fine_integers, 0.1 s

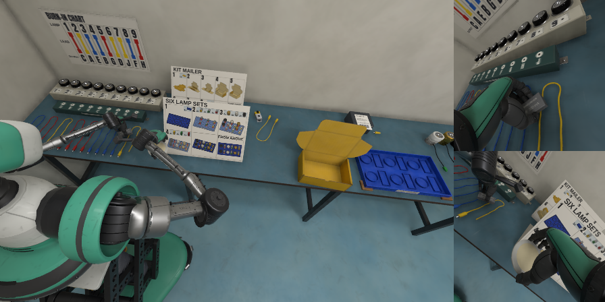R 421 -132 964, 0 0 -100, 99 15 0, 81, tips 15 1 125, 21 96 126, 4 97 125, -13 92 122, -28 93 108. L 602 137 821, 0 -1 -100, -85 -53 0, 31, tips 15 -24 124, 21 -69 126, 4 -69 125, -12 -68 122, -28 -65 109. Base. Camera -96 -481 1746, 58 3 -82, 12 -99 5
42099,-13213,96426,-20427,-23823,-42,8093,1486,92,12483,2127,9631,12572,404,9739,12525,-1285,9173,12154,-2781,9339,10771,60200,13721,82071,27449,-15187,39,3086,1530,-2351,12421,2112,-6947,12550,350,-6925,12493,-1246,-6833,12167,-2764,-6502,10941,0,0,0

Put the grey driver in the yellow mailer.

42092,-13211,96456,-20430,-23826,-41,6618,1542,2003,12488,2083,8647,12699,381,8907,12520,-1261,9091,12172,-2789,9351,10797,60222,13714,82774,27450,-15187,46,1600,1560,-4364,11915,2080,-5710,12256,371,-6392,12326,-1232,-6566,12101,-2770,-6493,10943,-4,-6,0
